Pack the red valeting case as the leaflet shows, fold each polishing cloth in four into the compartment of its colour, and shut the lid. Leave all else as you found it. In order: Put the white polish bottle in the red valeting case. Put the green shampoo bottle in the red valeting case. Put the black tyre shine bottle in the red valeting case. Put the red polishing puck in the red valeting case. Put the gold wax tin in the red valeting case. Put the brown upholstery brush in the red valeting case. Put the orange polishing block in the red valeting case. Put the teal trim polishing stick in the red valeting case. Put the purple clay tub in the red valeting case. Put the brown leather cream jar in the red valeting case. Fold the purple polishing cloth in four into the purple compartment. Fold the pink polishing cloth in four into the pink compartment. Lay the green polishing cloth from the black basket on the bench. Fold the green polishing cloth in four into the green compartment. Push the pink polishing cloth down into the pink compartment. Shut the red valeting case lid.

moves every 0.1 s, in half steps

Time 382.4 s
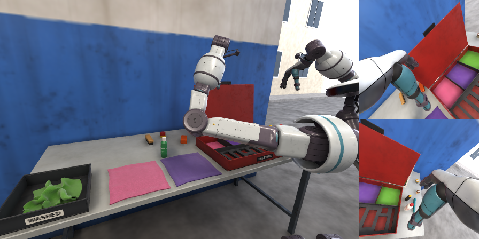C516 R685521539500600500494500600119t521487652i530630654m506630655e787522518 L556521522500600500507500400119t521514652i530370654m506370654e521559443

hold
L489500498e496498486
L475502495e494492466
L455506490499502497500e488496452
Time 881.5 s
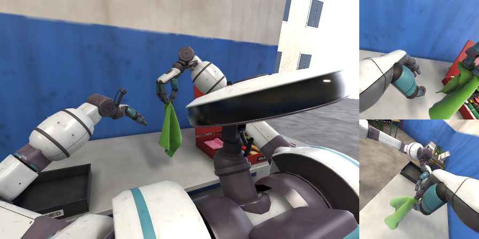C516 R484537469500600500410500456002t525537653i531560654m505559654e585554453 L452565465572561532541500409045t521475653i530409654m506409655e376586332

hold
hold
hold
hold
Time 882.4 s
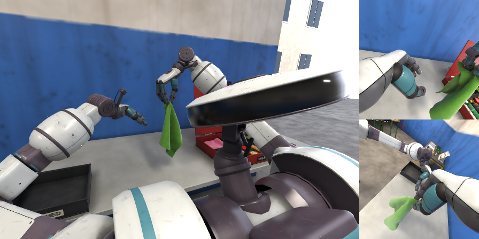C516 R484537469500600500410500456002t525537653i531560654m505559654e585554453 L452565465572561532541500409045t521475653i530409654m506409655e376586332

hold
hold
hold
Lt500499500i500499500
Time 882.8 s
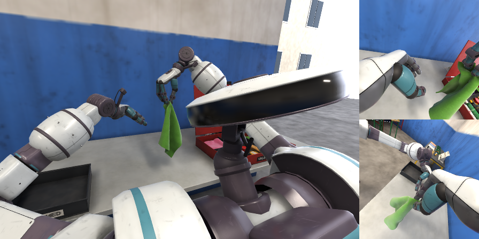C516 R484537469500600500410500456002t525537653i531560654m505559654e585554453 L452565465572561532541500409045t521475653i530409654m506409655e376586332

L505500503t500496500i500503500m500504500
L513500505500502500500i500504500
L525502509500504500500
L530502512500506500500i500499500
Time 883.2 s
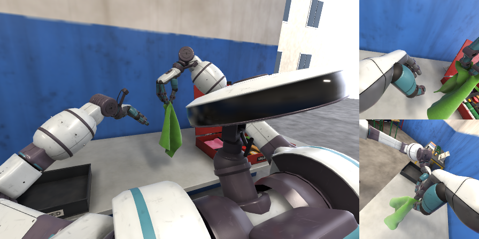C516 R484537469500600500410500456002t525537653i531560654m505559654e585554453 L455565467573561531539500408038t522471653i530413654m506413654e377586334

L535504515500506500500t500495499i500502499m500502499
L537506516500506500500t500501500i500499500m500501500
L538508515500508500500t500498500i500502500m500501500
L538508515500508500500t500495499i500504500m500502500
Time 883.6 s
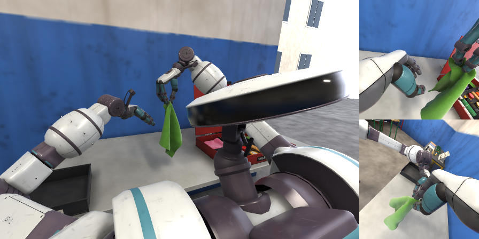C516 R484537469500600500410500456002t525537653i531560654m505559654e585554453 L463566470574562527534500406035t522469653i530413654m506414654e380587340

L538510515500506500500t501492498i500506499m500503499
L539512516500506500500t500502500i500500501m500499500e513500526
L539514513500508500500i500498501
L539514513500508500500
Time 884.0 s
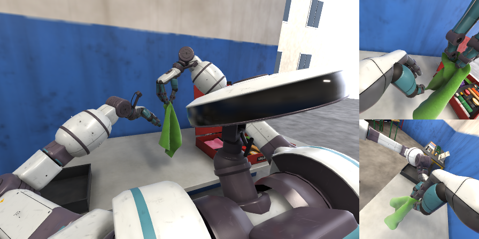C516 R484537469500600500410500456002t525537653i531560654m505559654e585554453 L472569473575562523529500404034t522469653i530415655m506414654e383588346

L535516511
L533520510500502500500
L534524508
L532528509
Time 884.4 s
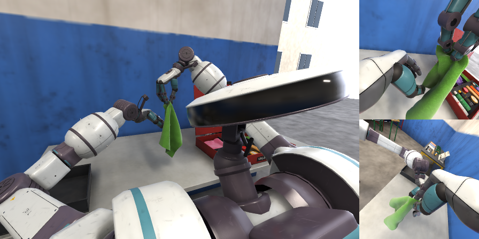C516 R484537469500600500410500456002t525537653i531560654m505559654e585554453 L479573475576562521527500404035t521470653i530414655m506414654e386590350

L530526508
L527524506
L522518506
L520516505
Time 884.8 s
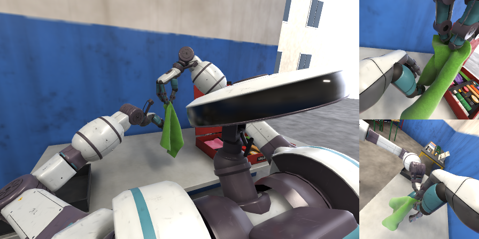C516 R484537469500600500410500456002t525537653i531560654m505559654e585554453 L484578476576562521527500404036t521470653i530414655m506414654e388593353

L516512504
L510508503
L504504500
Le498494499
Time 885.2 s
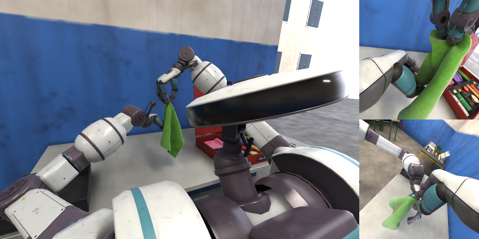C516 R484537469500600500410500456002t525537653i531560654m505559654e585554453 L486579477576562521527500404036t521470653i530414655m506414654e389594354

hold
hold
hold
hold
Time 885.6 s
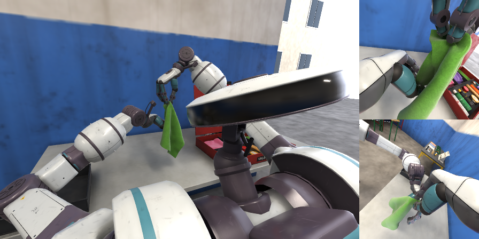C516 R484537469500600500410500456002t525537653i531560654m505559654e585554453 L486579477576562521527500404036t521470653i530414655m506414654e389594354

hold
hold
hold
hold
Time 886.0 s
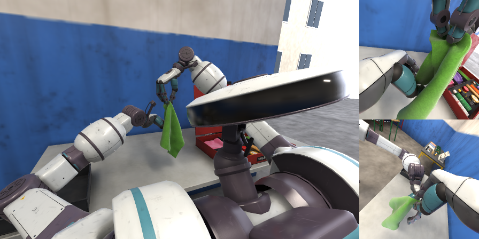C516 R484537469500600500410500456002t525537653i531560654m505559654e585554453 L486579477576562521527500404036t521470653i530414655m506414654e389594354

hold
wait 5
L499500497t500497500i500504500m500503500
L500500496t500496500i500505500m500504500
L502500497i500505500m500505500
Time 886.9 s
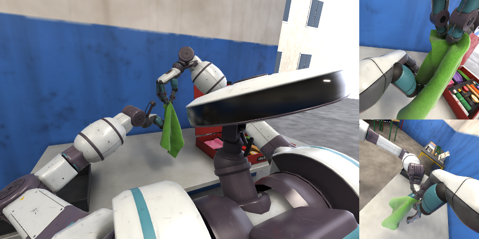C516 R484537469500600500410500456002t525537653i531560654m505559654e585554453 L486579476576562522527500404029t522467653i530418655m506417654e389594354

L502500497t500497500i500506500m500505500
Lt500497500i500506500m500505500
Li500506500m500505500
Lt500497500i500506499m500505500
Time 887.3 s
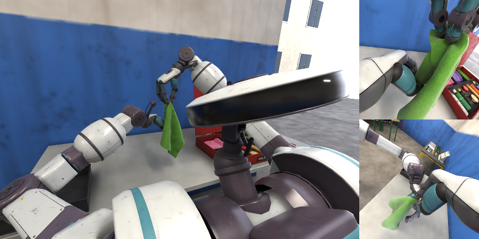C516 R484537469500600500410500456002t525537653i531560654m505559654e585554453 L486579476576562522527500404020t522464653i530425655m506423654e389594353

Lt500497500i500506499m500505500
Lt500497500i500505500m500505500
Lt500497500m500505500
Lt499496500i500504500m500505500
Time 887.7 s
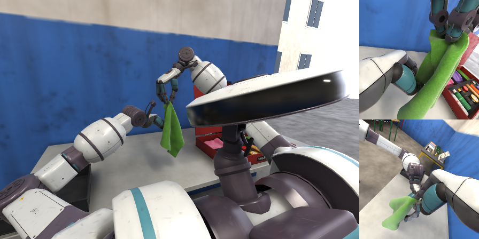C516 R484537469500600500410500456002t525537653i531560654m505559654e585554453 L486579476576562522527500404011t522461653i530430655m506429654e389594353

Li500505500m500505500
Lt500496500i500505500m500505500
Lt500496500i500505500m500505500
Lt500496500i500505499m500505500
